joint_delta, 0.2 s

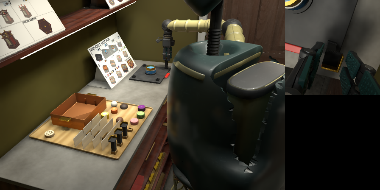R joints 102 59 69 69 -80 -83 -19, 845 -616 106, 0 0 -100, 47 -88 0, 39. Torso joints 655. Base. Camera -477 794 828, 66 -58 -47, -67 -74 -3

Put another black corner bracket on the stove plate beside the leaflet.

R516508506533495483525500 T498
